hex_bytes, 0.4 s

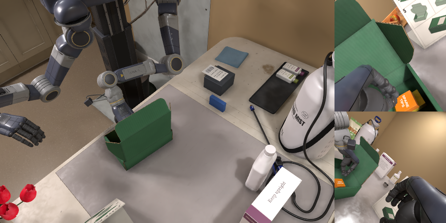R -503 719 507, 45 88 -13, 85 -47 -24, 31, tips 15 24 125, 21 70 126, 4 69 125, -13 70 121, -28 72 109. L -224 862 607, -4 99 -11, -61 6 79, 0, tips 16 -43 124, 24 -51 126, 7 -51 125, -10 -43 56, -22 -42 51. Base. Camera 1719, -5 76 64, 100 6 0

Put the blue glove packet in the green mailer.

800801800800800800ADC80080080080080080080080080080080080080080080049C9486828C06AC7F30027F7A6C7F97FA5EA7E97F05C57FD80181886D80681384D800800800
